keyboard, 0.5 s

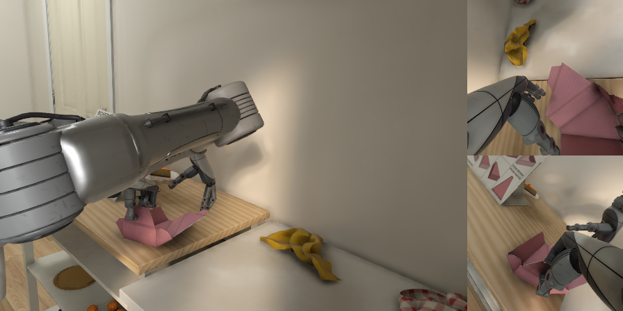R -239 454 940, 0 100 0, 41 0 91, 0, tips 17 32 122, 22 45 118, 7 48 68, -11 46 60. L -117 430 1042, -51 86 7, -85 -52 13, 104, tips 9 10 133, 25 -112 135, 7 -113 135, -12 -113 131. Base. Camera 527, 2 27 96, 100 -6 0

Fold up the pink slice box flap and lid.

L> a16 f35 s20 i1 q1 j6 x1
